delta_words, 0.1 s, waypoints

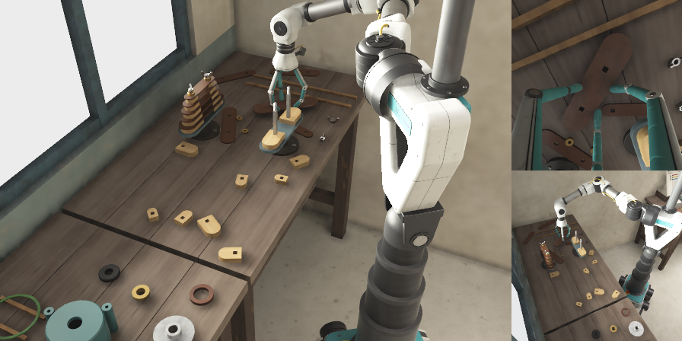R 73 1018 1619, 0 100 0, 23 0 -97, 61, tips 0 -40 199, 30 19 198, -29 19 198. Base. Camera 1051, -2 63 78, 100 3 0

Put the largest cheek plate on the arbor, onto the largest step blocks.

R right 1 up 13 tipaway 0 close 15t500504500i499497499m501497500 B500499500
